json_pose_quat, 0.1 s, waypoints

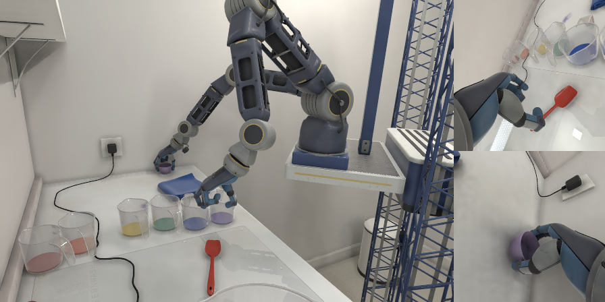R 877 -58 21, 6 -12 -99, 90 43 0, 51, tips 12 9 104, 20 73 105, 5 72 105, -8 35 50. L 432 460 142, -6 -2 -100, -94 -32 6, 29, tips 13 -11 90, 13 -69 92, 5 -36 62, -9 -34 55. Camera 189 1112 494, 31 -91 -28, -95 -32 2
{"right": {"position": [0.877, -0.058, 0.021], "rotation": [0.059, 0.535, 0.842, -0.037], "gripper": 0.051, "thumb": [0.012, 0.009, 0.104], "index": [0.020, 0.073, 0.105], "middle": [0.005, 0.072, 0.105], "ring": [-0.008, 0.035, 0.050]}, "left": {"position": [0.432, 0.460, 0.142], "rotation": [0.025, 0.813, -0.582, -0.018], "gripper": 0.029, "thumb": [0.013, -0.011, 0.090], "index": [0.013, -0.069, 0.092], "middle": [0.005, -0.036, 0.062], "ring": [-0.009, -0.034, 0.055]}}

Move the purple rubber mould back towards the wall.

{"right": {"position": [0.876, -0.058, 0.020], "rotation": [0.056, 0.534, 0.843, -0.039], "gripper": 0.035, "thumb": [0.012, 0.012, 0.104], "index": [0.020, 0.072, 0.105], "middle": [0.005, 0.071, 0.105], "ring": [-0.008, 0.034, 0.051]}, "left": {"gripper": 0.030, "index": [0.012, -0.069, 0.092]}}
